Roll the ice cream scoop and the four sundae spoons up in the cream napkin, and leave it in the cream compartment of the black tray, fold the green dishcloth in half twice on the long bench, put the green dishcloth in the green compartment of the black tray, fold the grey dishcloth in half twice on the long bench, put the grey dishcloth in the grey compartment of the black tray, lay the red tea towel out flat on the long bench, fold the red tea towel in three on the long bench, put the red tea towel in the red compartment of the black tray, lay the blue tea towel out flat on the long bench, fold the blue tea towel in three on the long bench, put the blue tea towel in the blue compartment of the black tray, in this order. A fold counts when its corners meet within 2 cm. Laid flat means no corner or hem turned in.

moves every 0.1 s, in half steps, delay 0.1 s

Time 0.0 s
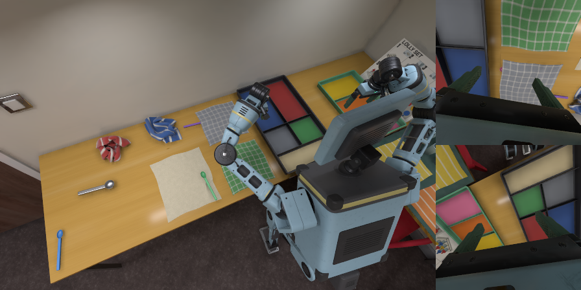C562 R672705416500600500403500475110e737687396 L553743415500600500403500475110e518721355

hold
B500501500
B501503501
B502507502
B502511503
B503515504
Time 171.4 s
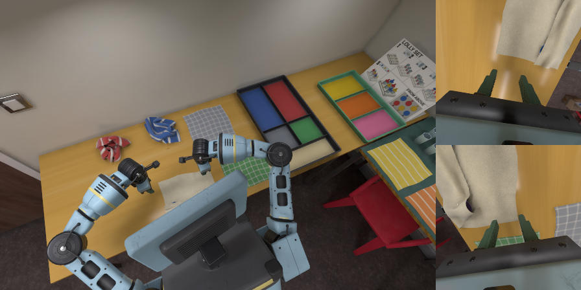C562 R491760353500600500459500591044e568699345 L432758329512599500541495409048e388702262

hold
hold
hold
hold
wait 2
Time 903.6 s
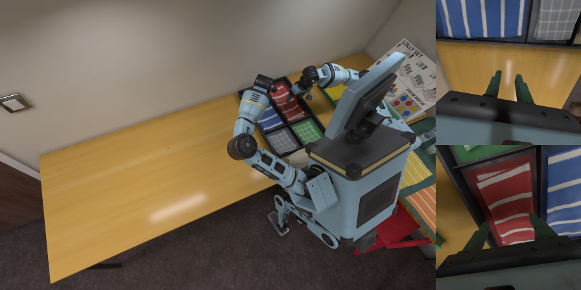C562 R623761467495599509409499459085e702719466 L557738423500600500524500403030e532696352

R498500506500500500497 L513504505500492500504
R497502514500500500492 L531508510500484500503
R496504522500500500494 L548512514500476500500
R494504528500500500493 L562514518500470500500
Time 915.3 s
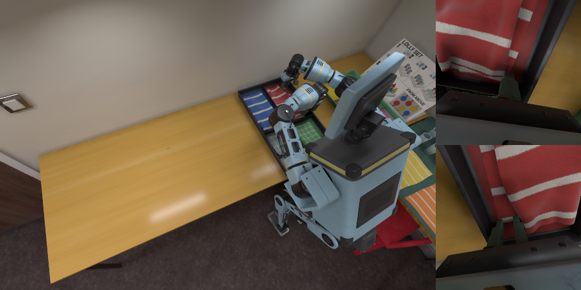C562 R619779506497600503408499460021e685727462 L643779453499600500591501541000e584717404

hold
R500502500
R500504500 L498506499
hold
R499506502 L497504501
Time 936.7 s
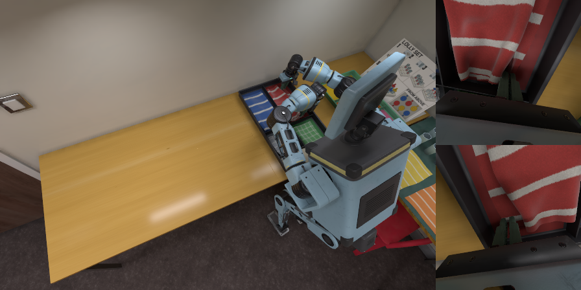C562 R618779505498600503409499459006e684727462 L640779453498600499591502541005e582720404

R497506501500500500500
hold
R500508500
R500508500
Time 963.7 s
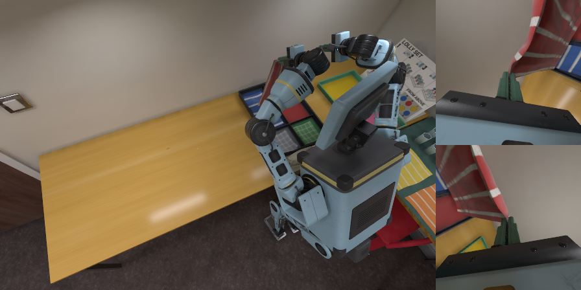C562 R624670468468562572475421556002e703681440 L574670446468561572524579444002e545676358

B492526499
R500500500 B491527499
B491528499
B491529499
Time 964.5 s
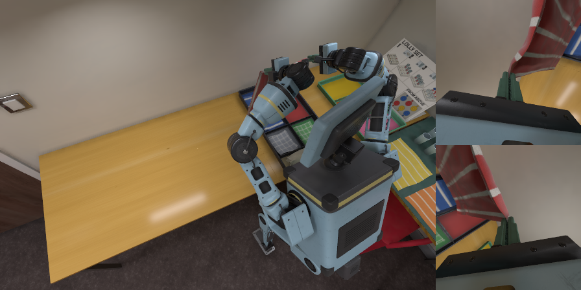C562 R607670450469562572475421556002e686681421 L556670428468561572524579444002e527676340

B489535499
B489536498
B489537498
B488538499
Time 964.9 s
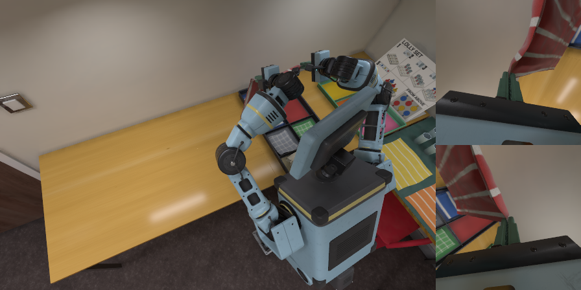C562 R596670439469562572475421556002e676681410 L546670417469561573524579443002e516676330

B488538499
B488539498
B488539498
B487540498
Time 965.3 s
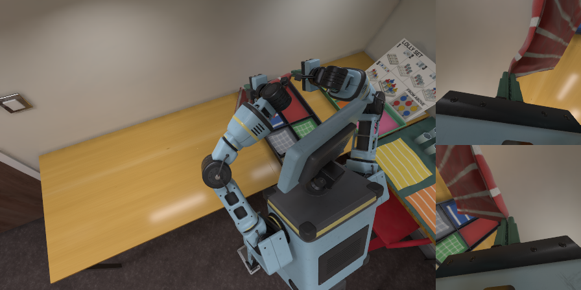C562 R584670426469562573475421556002e664681397 L534670405469561573523579443002e504676318

B487540499
B487541499
B487541498
B487541498
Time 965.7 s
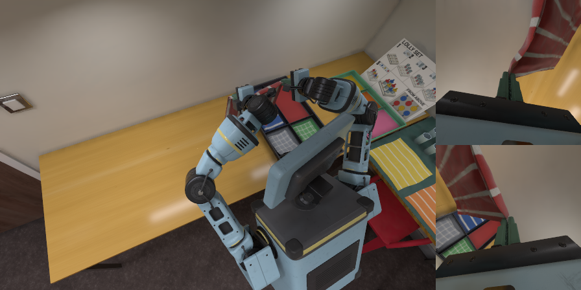C562 R572670413470562573476421557002e651681384 L521670392469561573523579443002e491676305

B487541498
B487541498
B488541498
B488540499
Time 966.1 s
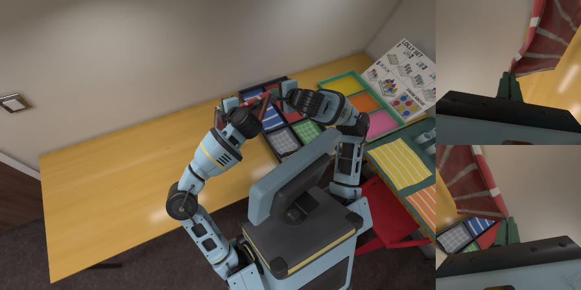C562 R560670400470562573476421557002e639681370 L509670379470561573523579443002e478676293

B487540499
B487540498
B488540498
B488539498
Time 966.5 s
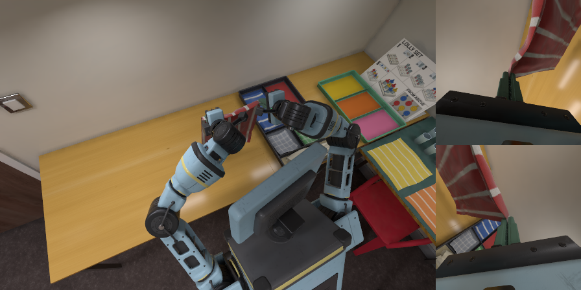C562 R547670388470562573476421557002e626681357 L496670367470561573523579443002e465676280

B488538499
B488538499
B488537498
B488537498
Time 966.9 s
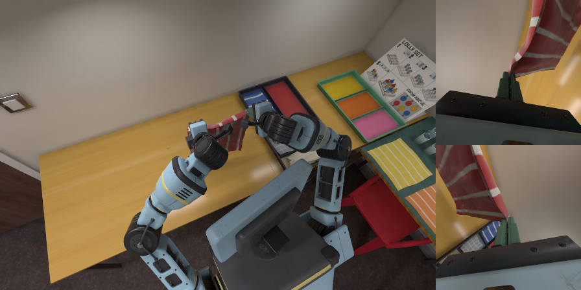C562 R535670376471562573477421557002e614681345 L484670355471561573522579443002e452676268

B489536499
B489535499
B489533498
B490532498
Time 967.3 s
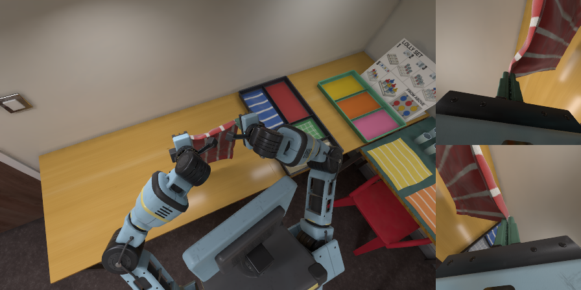C562 R523670364471562573477421557002e602681333 L472670344471561573522579443002e441676258

B490531499
B491531499
B491530499
B491528499
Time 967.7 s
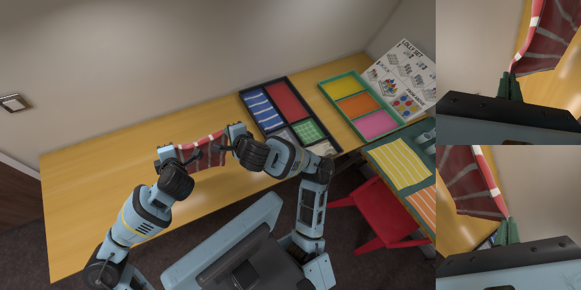C562 R514670354471562573477421557002e592681323 L462670334471561574522579443002e430676248

B491526499
B492525499
B493523499
B493522499
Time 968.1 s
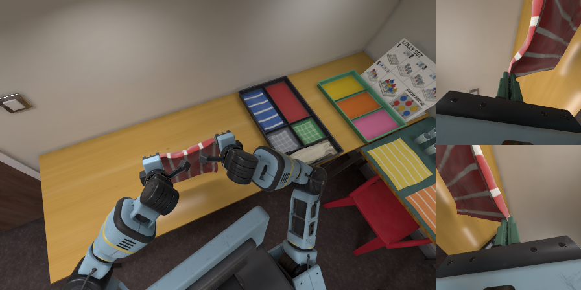C562 R505670346472562574477421557002e584681314 L454670326471561574522579443002e421676240

B494521499
B494519499
B495517499
B495516499
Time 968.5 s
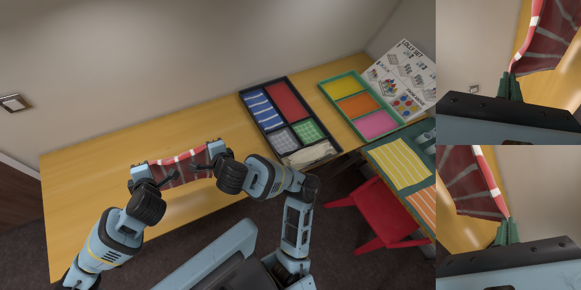C562 R499670339472562574477421557002e577681308 L447670320472561574521579443002e415676234

B495514500
B496512500
B497511500
B497509499
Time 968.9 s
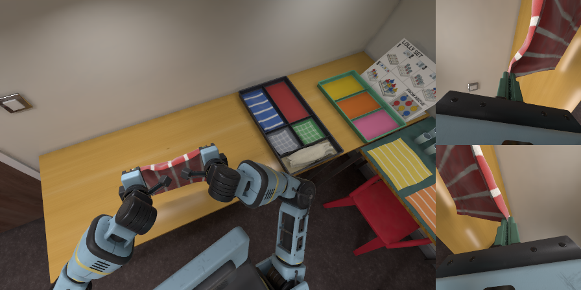C562 R494670335472562574477421557002e572681303 L443670315472561574521579443002e410676229

B498507499
B498506500
hold
B499502500
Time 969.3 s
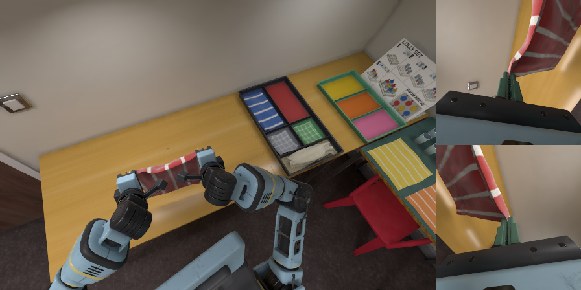C562 R492670333472562574478421557002e570681301 L440670313472561574521579443002e407676227

hold
hold
hold
hold
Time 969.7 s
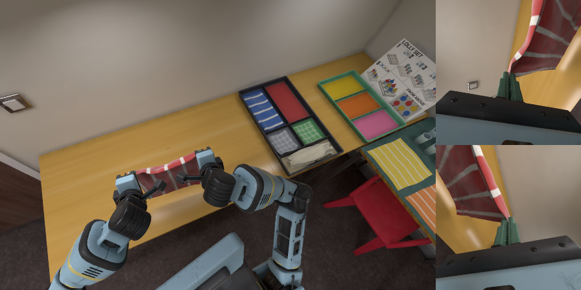C562 R491670332472562574478421557002e570681300 L440670313472561574521579443002e407676227

hold
hold
hold
hold
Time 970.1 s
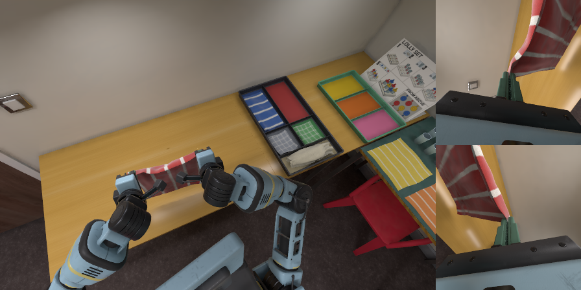C562 R491670332472562574478421557002e570681300 L440670313472561574521579443002e407676227

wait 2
B506500499
B520500498
B536499496
B546499494
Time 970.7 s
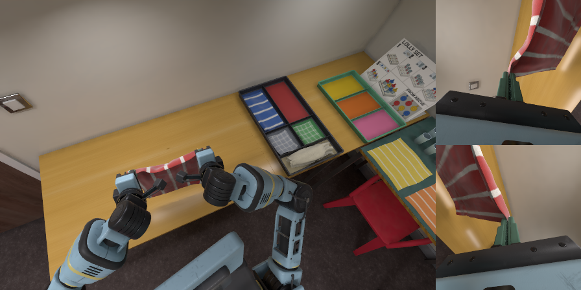C562 R491669334472561574478421557002e568680303 L440669314472561574521579443002e406676230

B547499494
B538500495
B522500497
hold
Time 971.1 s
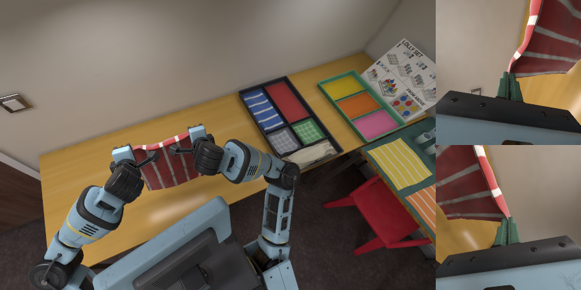C562 R485671355474562574479422558002e563681320 L433671336473562574520579442002e399676249

hold
hold
hold
hold
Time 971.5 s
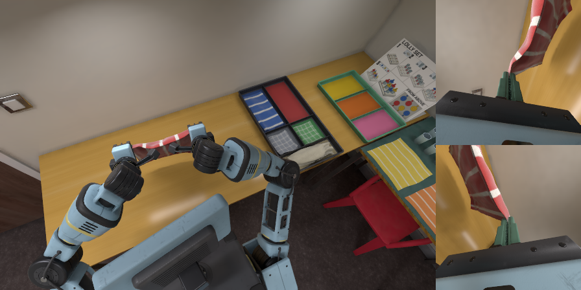C562 R485670354473561574479421558002e562680321 L433670335473561575520579442002e398676251

hold
hold
hold
hold
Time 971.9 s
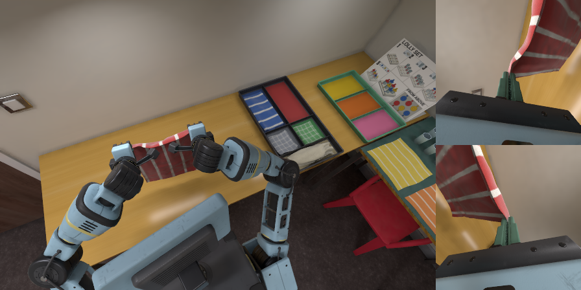C562 R485670354474562574479421558002e562681321 L433670336473561574520579442002e398676251

hold
hold
hold
hold
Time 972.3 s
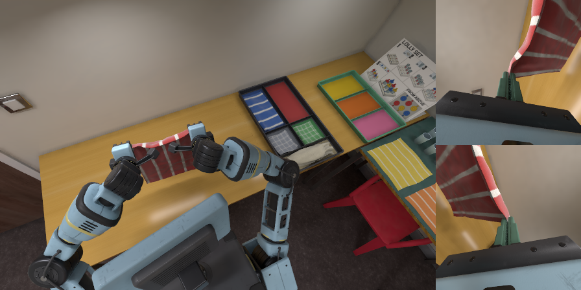C562 R485670355474562574479421558002e562681321 L433670336473561574520579442002e398676251

R491502507 L491502507
R481504516502498501500 L482504514502498501500
R470508527 L472508521
R465508536504498501500 L466508526502496501500e493518512
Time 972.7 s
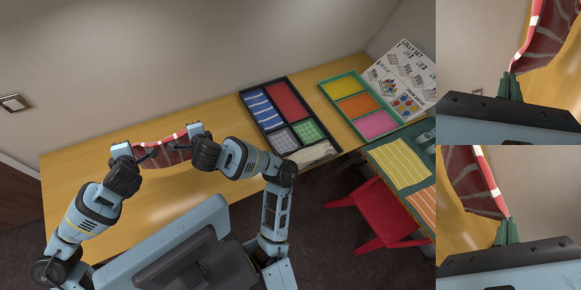C562 R483671356473561574479421557002e561681321 L431671337473561575520579443002e398677251

R462508537504496501500 L464508531504496501500e495526519
R463508535504496501500 L465508534504496501500e496522516
R464508538503496503500 L466508532504496501500
R462508537503496503500 L468506528504496501500
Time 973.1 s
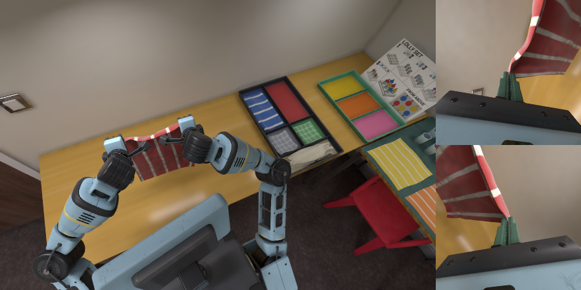C562 R475673364471560575478420555002e555682322 L423673344471559575521580445002e396681254

R463510539504496501500 L467508530504496501500
R463510539504496501500 L467510534504496501500
R467510541506498502500 L469512535504496501500
R471512542506498502500 L471514536
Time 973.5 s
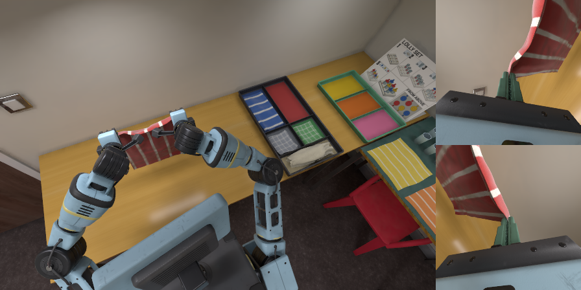C562 R467675372468558575477418553002e549684323 L416674351468557575522582447002e396683256

R474514544 L471516536502498501500
R477516543502498501500 L471516536
R477518543 L474520539
R477518543 L477524543
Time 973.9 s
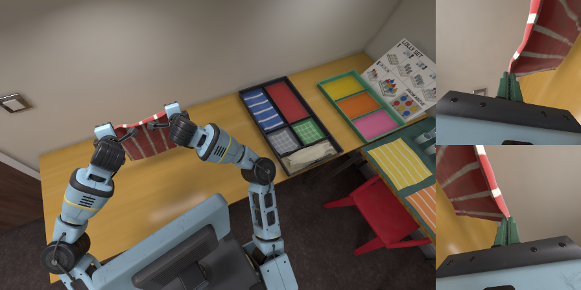C562 R461678382467556576477417551002e543687324 L410678359466556575523583449002e397686259

R479518543 L480522541
R481520544 L481520542
R479524543 L481522542
R478526539 L481522542
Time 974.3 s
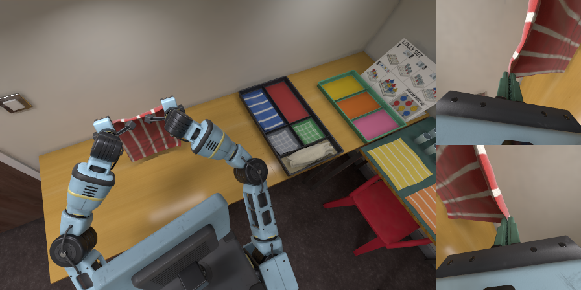C562 R456682391467556576477417551002e536690324 L405682368466556575523583449002e401689263

R483522532 L483518534
R492514525 L489514524
R501512509498500499500 L497516507500500500500
R504520495494500498500 L503522493496500499500
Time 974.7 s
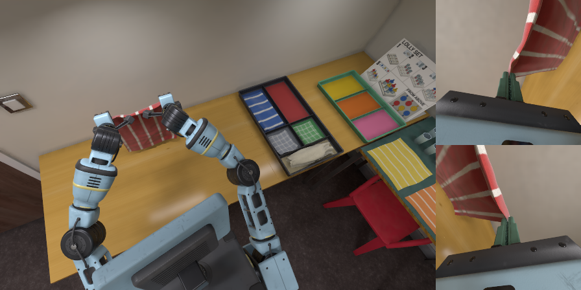C562 R453687398467556576477417551002e531692323 L402687375466556575523583449002e405692267

R508530484491500496500 L505532481491500496500
R511540476489500496500 L508540475489500496500
R517540468489500496500 L512540468489500496500
R519534462491500496500 L514534463491500496500
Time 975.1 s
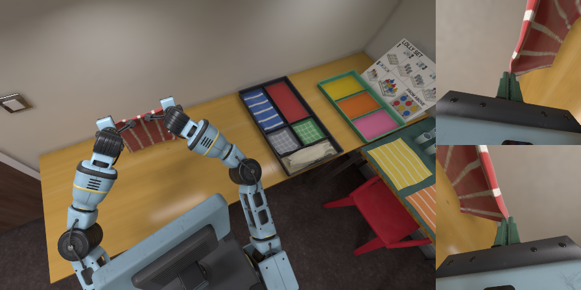C562 R454693396468561573475421555002e534694325 L403693372467561572525579444002e401694266

R518528460493500497500 L516530459493500497500
R516528459493500497500 L517530462493500497500
R516530459491500496500 L516530463491500496500
R514528463493500497500 L517526466491500496500
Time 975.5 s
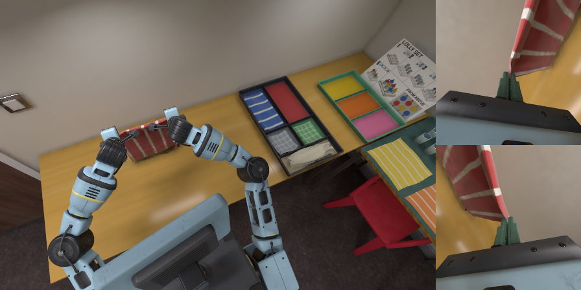C562 R458700387469565569473424560002e541697328 L406700364469565569526576440002e394696262

R507516477494500498500 L511516478
hold
R500500500
R500500500
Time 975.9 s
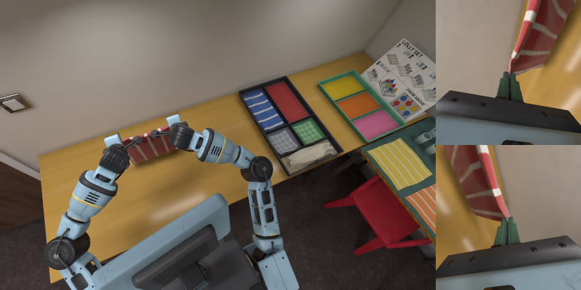C562 R460703382470569566472427563002e544698329 L408704359470569566528573437002e391697261

hold
hold
R507514483498500499500 L508514486496500499500
R513526466494500498500 L515528472495500496500
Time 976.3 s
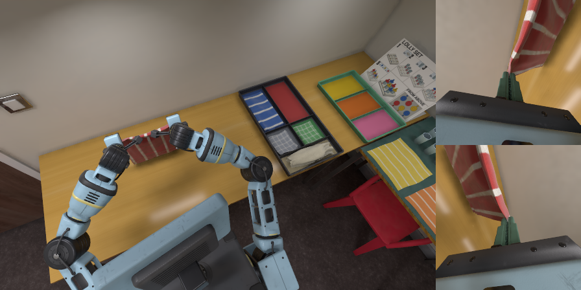C562 R460703382470569566472427563002e545698329 L408704359470569566528573437002e391697261

R518530460491500496500 L520530465491500495500
R516530459489500496500 L521528463489500496500
R517532462487502495500 L521528463489500496500
R519532462487500495500 L520530460489500496500
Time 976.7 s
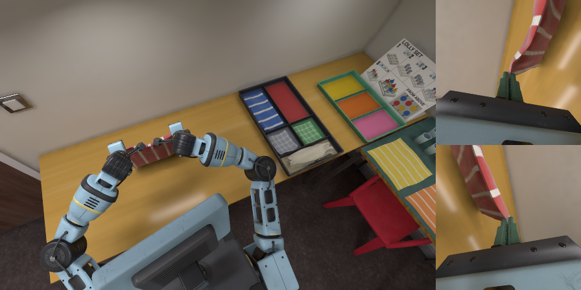C562 R463709374472573563470431566002e549700331 L412710352472573562530568433002e388699259

R521530463490500494500 L516532459487500495500
R523532464490500494500 L515532461487500495500
R518532464489500496500 L513532460489500496500
R514532463489500496500 L513532460489500496500
